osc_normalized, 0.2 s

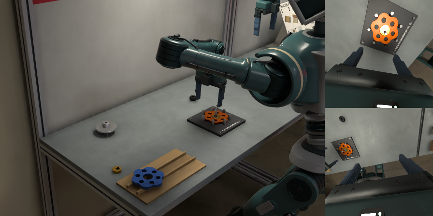R 339 -200 331, -1 0 -100, 0 -100 0, 110. L 348 128 115, 0 0 -100, -99 -12 0, 86. Base. Camera -495 1285 818, 61 -65 -46, -72 -69 3

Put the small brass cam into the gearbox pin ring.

[0.000, 0.000, 0.000, 0.000, 0.000, 0.000, -1.00, 0.009, 0.295, 0.001, -0.006, 0.000, 0.122, 0.03, 0.000, 0.000, 0.000]
